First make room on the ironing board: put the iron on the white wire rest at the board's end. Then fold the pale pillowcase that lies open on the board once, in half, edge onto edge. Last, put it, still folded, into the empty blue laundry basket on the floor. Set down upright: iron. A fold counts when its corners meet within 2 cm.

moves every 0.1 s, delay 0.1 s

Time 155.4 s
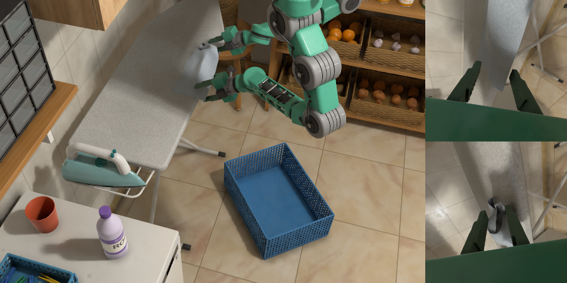C550 R493833664420550533546587481032e629783679 L483839598417550525548586486057e584777506

R499500501500500500490 L500500500500500500463
R499500501500500500492
R499501501500500500493 L500500500500500500469
R498500501500500500495
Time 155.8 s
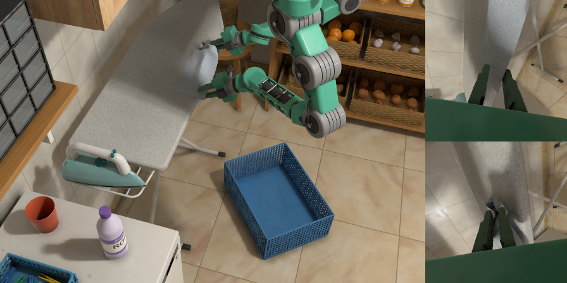C550 R493834664420550533546587481009e629783679 L483839597417550524548586486022e584777506

R498500501
R499500500
hold
hold
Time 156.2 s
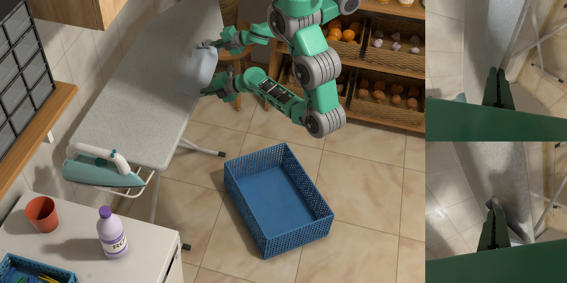C550 R492834664420550533546587481003e629783678 L483839597417550525548587486002e584777506

hold
R501500501
R502499503 L500499500
R503498506500499500500 L499498500
R505497508 L499497500
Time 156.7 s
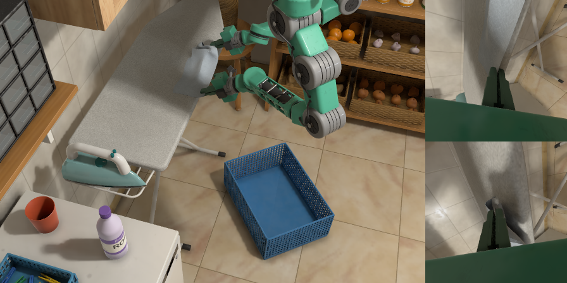C550 R492834665420550533546587481003e629783678 L483839597417550525548587486002e584777506

R506497511500499500500 L499497501
R507497512500498500500 L499497501
R508497513 L499496500
R508497513500499500500 L499495499500499500500
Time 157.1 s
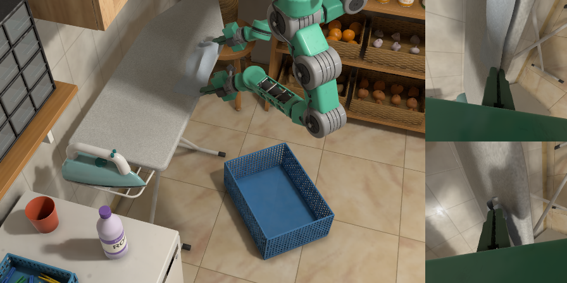C550 R495832669419550531547586482003e634780676 L483838598417550525548587486002e584777506

R508498513501498500500 L499495498
R507498512501497500500 L499494501
R507500512500497500500 L499494501
R507499512500497500500 L499493500
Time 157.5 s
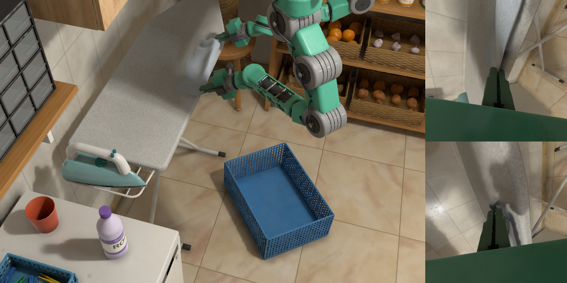C550 R498831674418550528548586484002e640777670 L482835598417550524548587486002e584777506

R507499511500497500500 L499494499
R506500510500498500500 L499495499
R504500508 L499496499
R503500506500499500500
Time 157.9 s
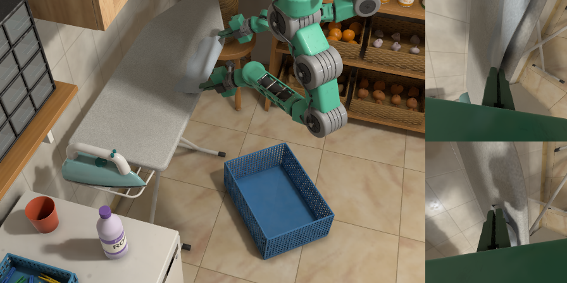C550 R500831678417550525548586485003e644774661 L482833598417550525548587486002e585776506

hold
L500500500
hold
hold
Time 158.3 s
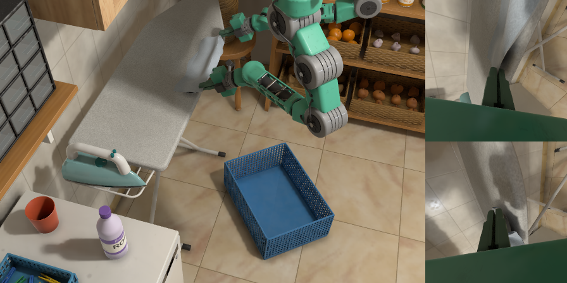C550 R501831680417550524548587486002e644773658 L482832598417550524548587486002e585776506

hold
R499498501500501498500 L499497500499500498500
R498494501499501496500 L497494500498500496500
R496489502498500492500 L494489501497499492500e506505511
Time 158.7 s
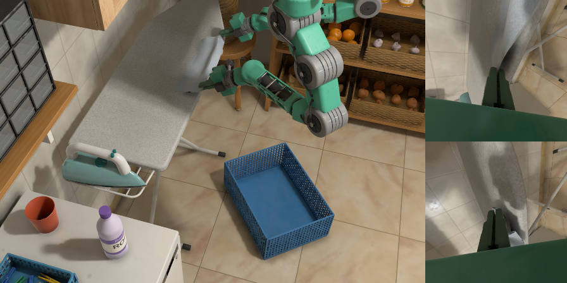C550 R501831680418551524549586486002e644773658 L482832598418551524549586486002e585776507

R496485502496500489500 L493484501496499489500e506508517
R494480502495500485500e481514496 L491479502495500485500
R493478501495500483500e472520498 L490477503495500483500
R491476501494500482500 L489475504494500482500
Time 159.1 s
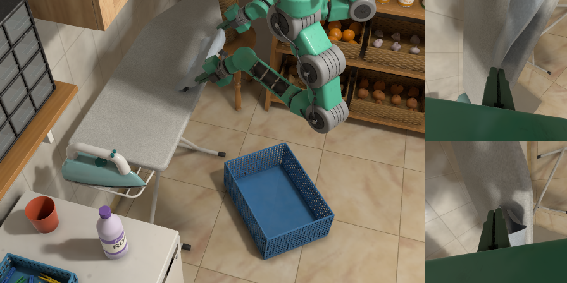C550 R499824680428567521564575481002e640776657 L479824599428567521564574481002e587779513

R491477502494500482500 L488475505494500482500
R489478504494500482500 L486478505494500482500
R487479504494500481500 L483478505494500482500
R483479505494500481500 L480479506494500482500
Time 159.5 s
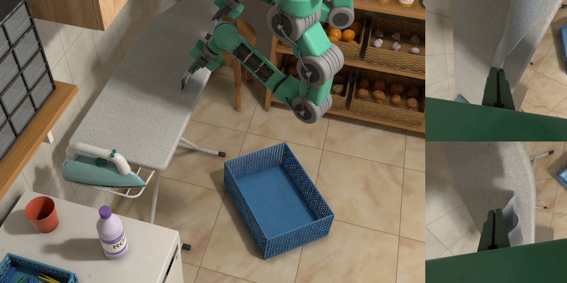C550 R495814681448584515581554476002e621785657 L473815600448584515581554476002e578785530

R480480506494500481500 L478480507494500482500
R478481507494500482500 L475482508494500482500
R475483508494500482500 L473484509494500482500
R470488510495500483500 L469488510494500483500
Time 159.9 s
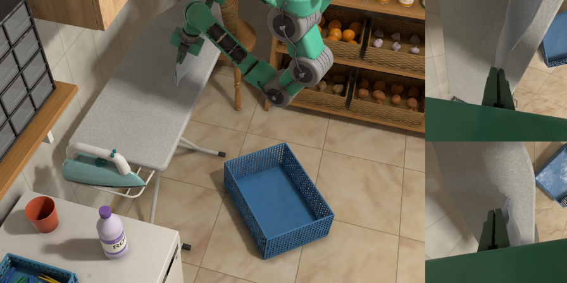C550 R486807684472596508592529473002e592788662 L463806603472596508592529473002e556786549

R465491511495500484500 L465492511495500484500
R464495511496501486500 L464496511496500486500
R467498510496501489500 L467499510497500489500
R477501507497500492500e467478509 L477501507498500493500e479490510
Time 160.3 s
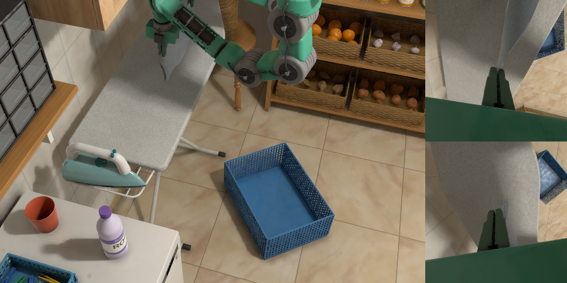C550 R472803688494600502596507472002e563778668 L448803608494600502596506472002e532776563

R487501505498500495500 L487502504498500495500
R494501502 L494502502
R498501501
hold
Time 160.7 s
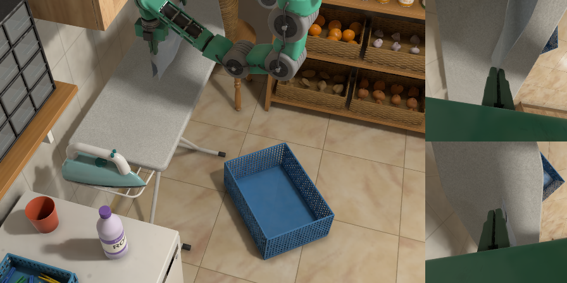C550 R466803690500600500596500472002e553772670 L443803609500600500596500472002e522770567

hold
hold
hold
R500500500
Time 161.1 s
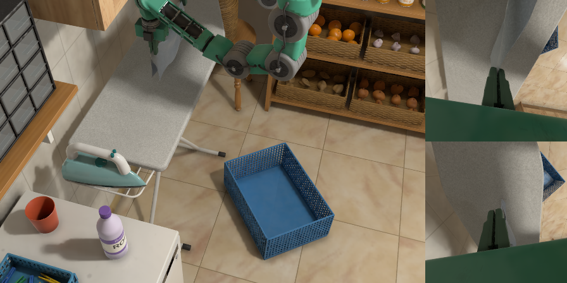C550 R466803690500600500596500472002e553772670 L443803609500600500596500472002e522771567

hold
R499499500
hold
hold
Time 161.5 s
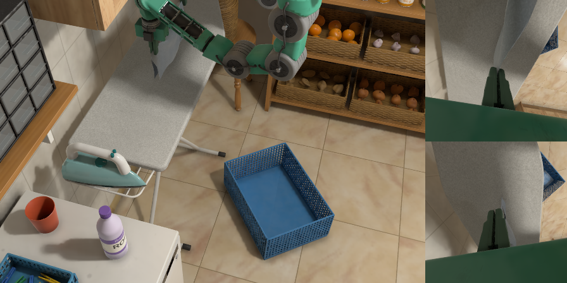C550 R466803690500600500596500472002e553772670 L443803609500600500596500472002e522771567

hold
hold
hold
hold
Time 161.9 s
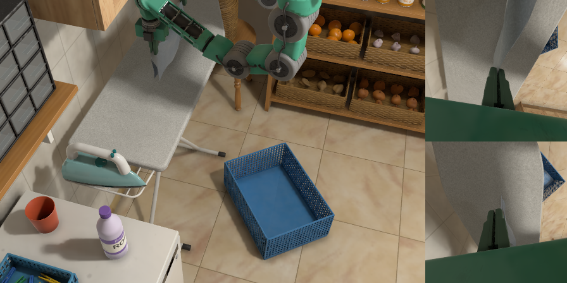C550 R466803690500600500596500472002e553772670 L443803609500600500596500472002e522771567

hold
hold
hold
R500501500501500502500 L499501500501500502500
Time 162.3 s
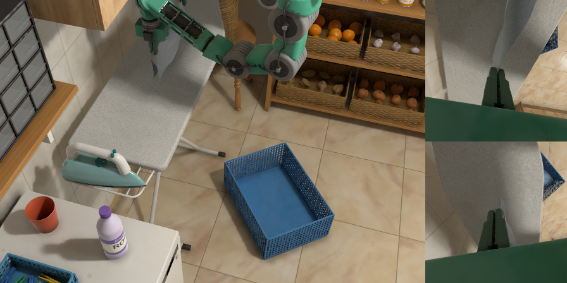C550 R466803690500600500596500472002e553772670 L443803609500600500596500472002e522771567

R499502500502500505500 L498502501502500505500
R498505501503500509500 L498505500503500509500
R496507502504500513500 L496507501504500513500
R495508502505500517500 L495508501505500517500
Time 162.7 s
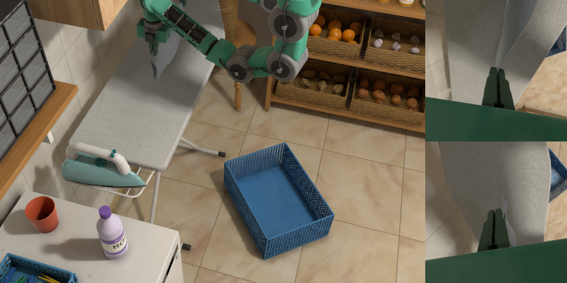C550 R465804690493600502596508472002e556776669 L442804610493600502596508472002e525774566

R494508501506500519500 L494508502506500520500
R494508502507500520500 L494508502506500521500
R493507502507500521500 L493507502507500521500
R493506502507500521500 L493506502507500521500
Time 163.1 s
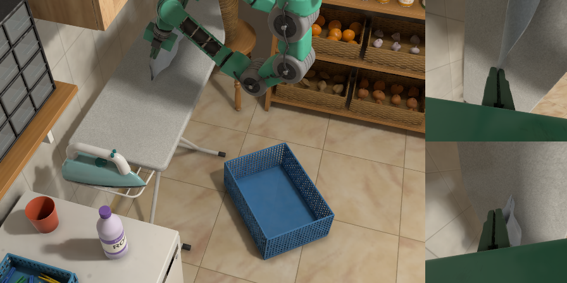C550 R463808691463592511589538474002e569785666 L439808610463592510588538473002e537784560

R494505502507500520500 L494506502507500520500
R495505502506500519500 L495505502506500518500
R496504502505500516500 L496503502505500516500
R497503501504500512500 L497502501504500512500
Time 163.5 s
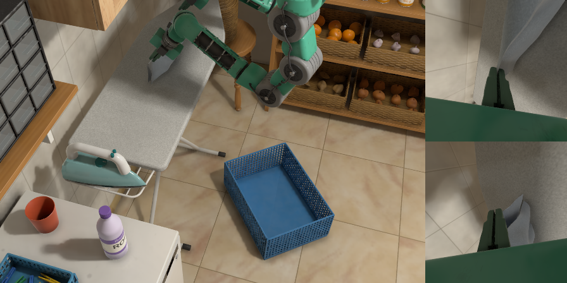C550 R460810691439577518574563478002e585791663 L437810611440578518575563478002e550790553

R498501500502500508500 L498501500503500508500
hold
hold
hold
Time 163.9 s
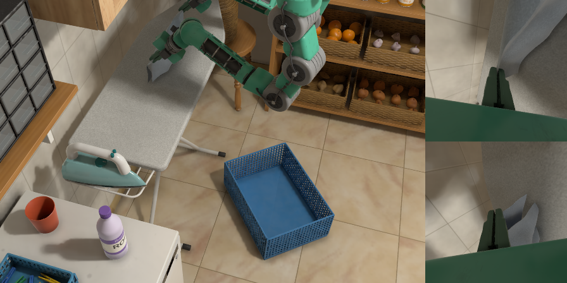C550 R460811691432571520568570480002e592792662 L437811611432571520568570480002e556791549

hold
hold
hold
hold
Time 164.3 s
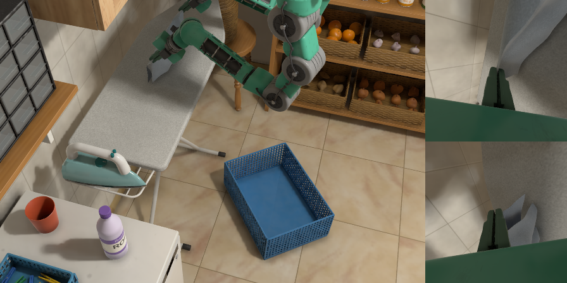C550 R460811691432571520568570480002e592792662 L437811611432571520568570480002e556791549

hold
hold
hold
hold
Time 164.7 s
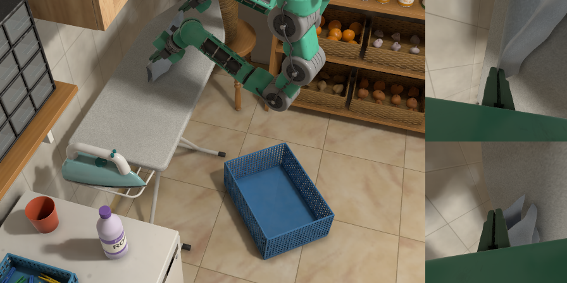C550 R460811691432571520568570480002e592792662 L436811611432571520568570480002e556791549

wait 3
R503502500501500501500 L503502499500500501500
R507504498 L507504498
R514508495501500502500 L514508495501500502500
R519509494 L519511494501500503500
R525514492501500503500 L525514492501500504500
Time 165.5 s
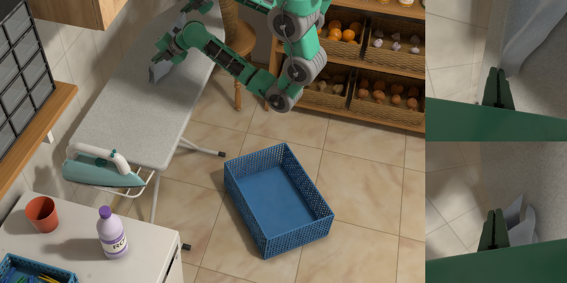C550 R462812691431570521567572480002e596791661 L439812610431570520567572480002e559791547

R527516492501500504500 L527516492501500504500
R528518491501500505500 L528518491501500504500
R527518491501500505500 L527519491501500504500
R527519491502500505500 L527519491502500505500
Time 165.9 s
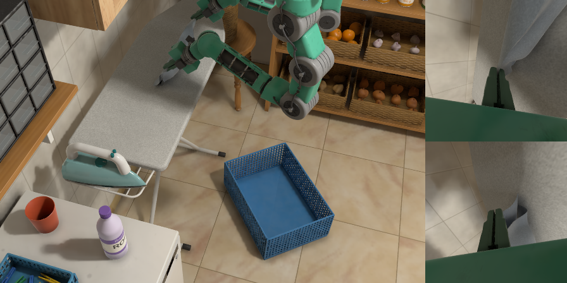C550 R472818688428567521564575481002e612789658 L449818608428566521564575481002e571790538

R526519492502500505500 L526519492502500505500
R526519492502500505500 L526519492502500505500
R526518492501500505500 L525518492502500505500
R525516492501499504500 L525517492501500505500
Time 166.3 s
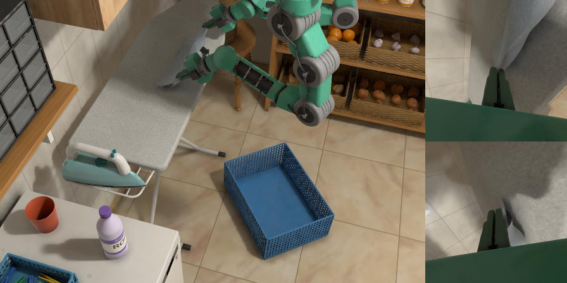C550 R484826684424561523558579483002e627784657 L461826604424561522559579483002e581786527

R523514492501499504500 L523514493501500504500
R522510493501500504500 L521512493501500504500
R521507493501500504500 L520510493501500503500
R520506494501500503500 L519509494501500503500
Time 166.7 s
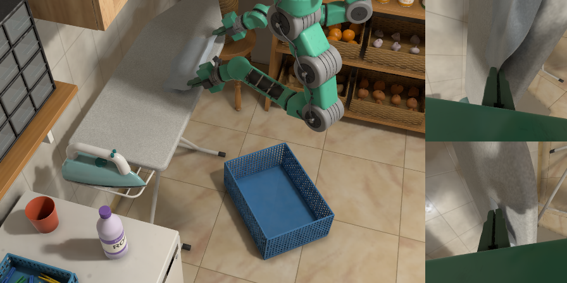C550 R495832681420555523553584484002e638778657 L472833601420555523553584485002e585782517

R519505494501500502500 L517507495501500503500
R517504495501500502500 L516507495501500503500
R515504495501500502500 L514505495
R511503497501501502500 L510504496500500501500
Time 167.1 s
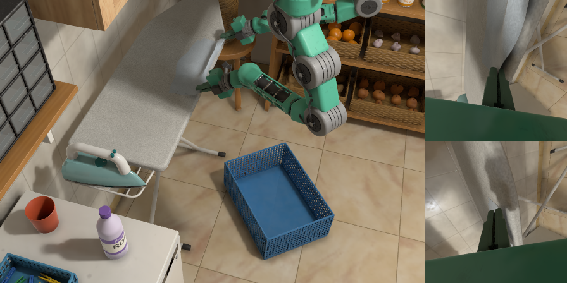C550 R503834679418552523550585486002e645772660 L479836599418552524550586485002e585779509

R507501498 L506503498500500501500
hold
hold
L500500499
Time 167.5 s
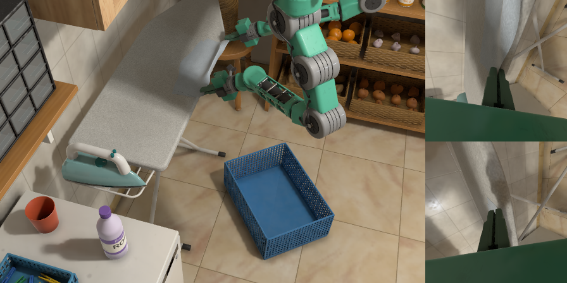C550 R507835677417550524548587486002e648770663 L483838598417550524548587486002e584777506

hold
R500500500500500500512 L500500500500500500512
L500500500
hold
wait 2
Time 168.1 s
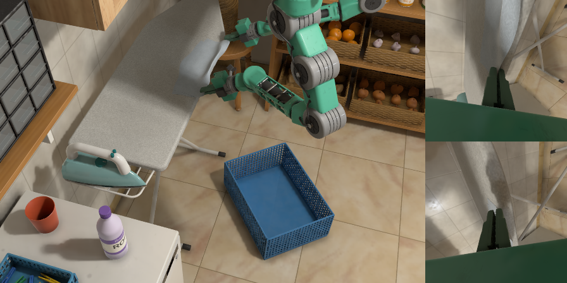C550 R507835677417550524548587486006e648770663 L483838598417550525548587486003e584777506

hold
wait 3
R502500500 L501500500
R504501499 L503499499
R508501497 L507499498
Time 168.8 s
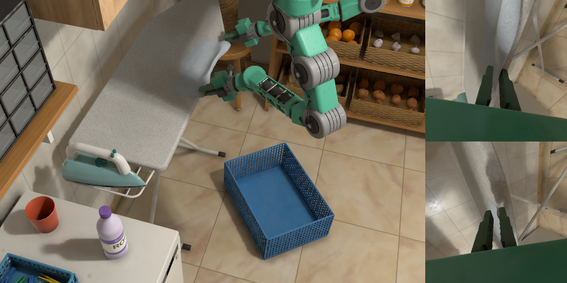C550 R507835677417550525548587486014e648770663 L483838598417550524548587486014e584777506

R512500495 L510499497
R516498494 L514498495
R519497493 L516496495
R518494493499500497500 L516493495499500497500
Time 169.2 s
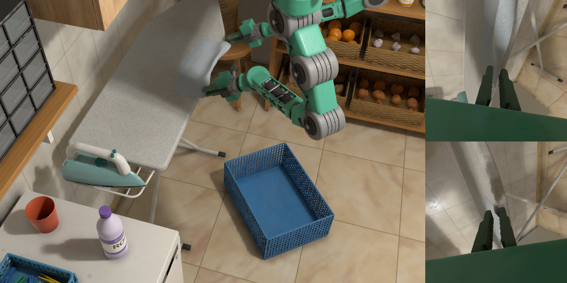C550 R512835676417550525548587486014e651767667 L487837596417550525548587486014e582775502

R515489496498500494500 L514490496498500493500e496495489
R509484499497500489500 L508485497496499489500e508500498
R503482500495501484496 L503482498495499485495
R495482501494501481500 L495481502494499481500
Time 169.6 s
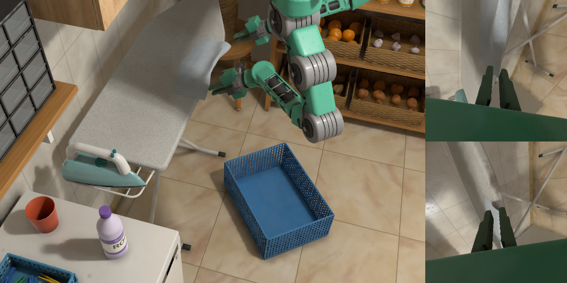C550 R518832674420556524554583484014e656761671 L493834595421556523554583484014e581773497

R489485501493500478494 L489484504493500477493
R482491502492499475500 L482489509492500475500
R476498502491499474489 L477496512492501475500
R471504503491499474500 L471502514492501474487
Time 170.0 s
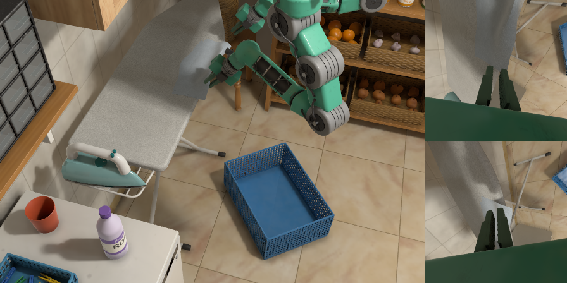C550 R516825674440578519575563478008e645772660 L490827595440578517575562479014e586781514

R468507504491500473500 L468506514491500473500
R467510505492500474500 L468508514491500474500
R467510505492501476500 L468508514493500477500
R474512504493501480500 L474510512494500481500
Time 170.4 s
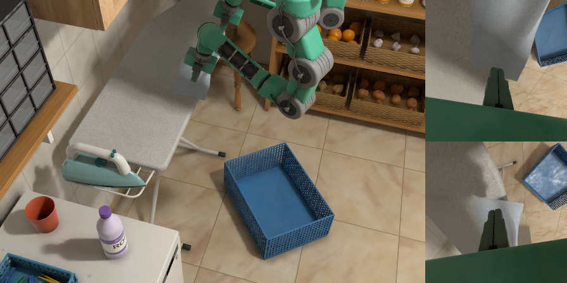C550 R502828676478597507594523473000e608788660 L476829601478597506593523473000e564792544

R480511503496500487500 L480512509496500487500
R488512502498500492500 L487512506497500492500
R494510501 L493510502
R498507501 L496506501
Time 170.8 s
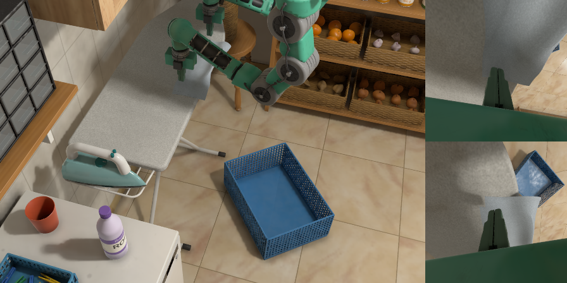C550 R493832677498600501596502472000e585789663 L467833605498600500596502472000e545790556

hold
hold
hold
hold
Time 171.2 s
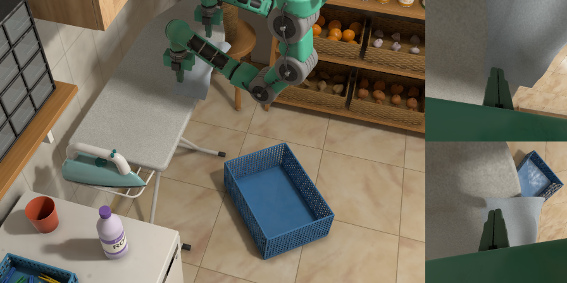C550 R492834677500600500596500472000e584789663 L466835606500600500596500472000e544790557

R500502500 L500502500
R499503500 L500504500
R499506500 L500506500
R499509499 L500509499
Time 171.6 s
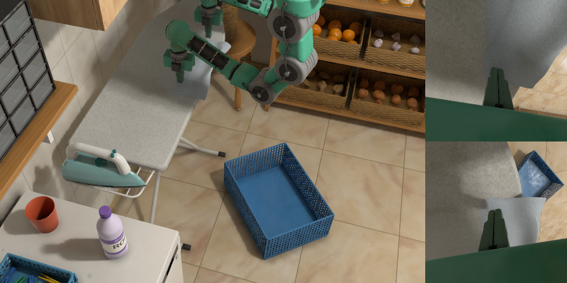C550 R492835677500600500596500472000e584789663 L466836606500600500596500472000e545790556

R500512499 L500511500
R499512500 L500513500
R499512500 L500512500
R499510500 L500511500
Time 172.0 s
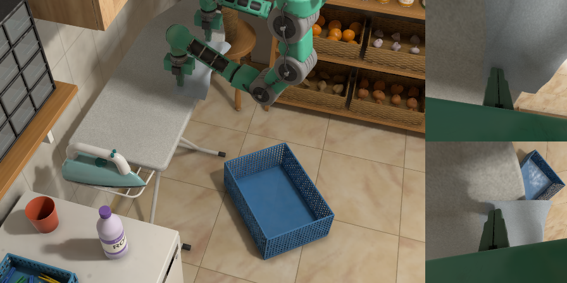C550 R492840677500600500596500472000e585790663 L466841606500600499596500472000e545791556

R499508500 L500507500
R500505500 L500504500
R499502500 L500503499
R499502499 L500503498
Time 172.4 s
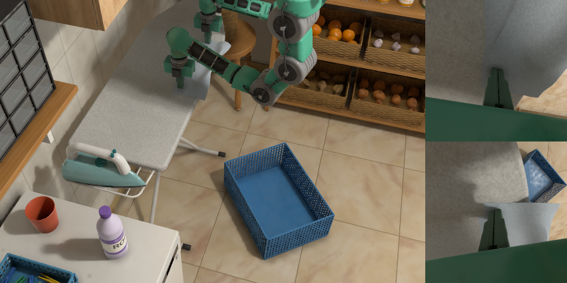C550 R492843677500600500596500472000e585791663 L466843606499600500596500472000e545791556

R497502498 L500503497
R495502497 L499503495
R493502496 L498503493
R492502495 L498503492
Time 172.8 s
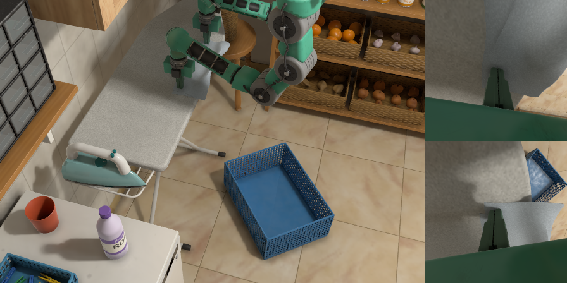C550 R490843676500600500596500472000e584791663 L465843605500600500596500472000e546791556

R492502495 L499503492
R493502495 L499503492
R493502495 L499503492
R494502496 L499503493
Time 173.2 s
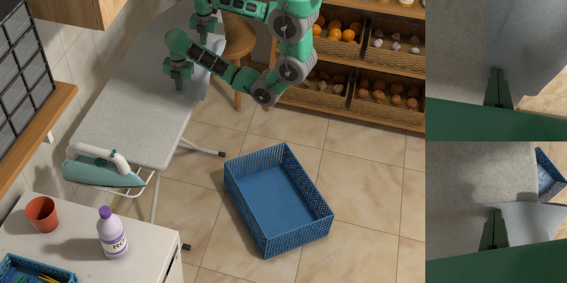C550 R487843675500600500596500472000e580790663 L465843603499600500596501472000e546791555

R496502497 L500503494
R498502498
R499502498
L501503497
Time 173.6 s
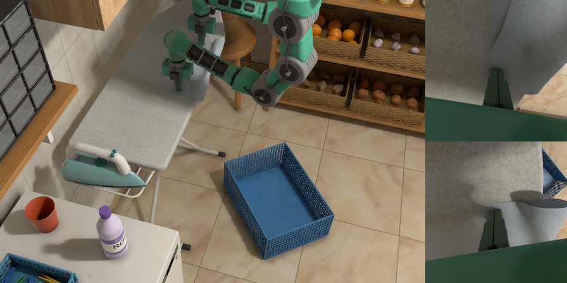C550 R485843674500600500596500472000e579790663 L464843602499600500596501472000e546791555

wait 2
R501499499 L501500498
R501494498500500500512 L502496498500500500512
R502487497500500501500 L504488498500500501500
R505480495501500503525 L506479498501500503525
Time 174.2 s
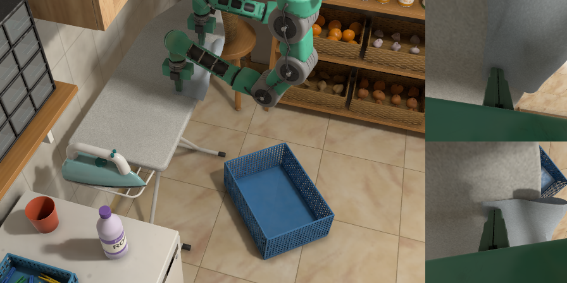C550 R485841673500600500596501472000e579790663 L465842601499600500596501472000e546791555

R511475490502500507500 L512474498502500507500
R517472484503500511531 L520473495503500510532
R522473479505500514500 L527474493504500514500
R524477478506500516522 L529476493505500517524
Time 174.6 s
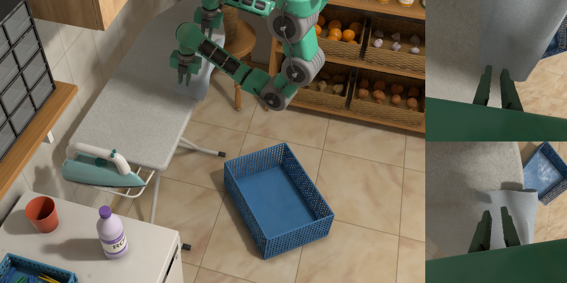C550 R489832669489599503595511472020e588790662 L469832600490599503595510472018e554791550

R525482480506500519500 L529482493506500519500
R525488483506500521512 L527489492507500521514
R525496487507500522500 L526496492507500522500
R523502490507500523508 L524501493507500523508
